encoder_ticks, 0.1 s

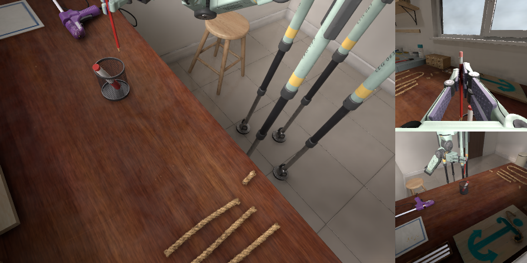R joints 38 51 -62 133 -115 45 2, 636 333 1032, 30 95 -1, 95 -30 6, 6. Torso joints 586. Camera 409 791 1312, 0 -54 -84, -98 -16 10
2481,2634,1341,3560,743,2556,2076,6,586

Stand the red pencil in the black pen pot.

2494,2588,1318,3547,730,2520,2041,0,587
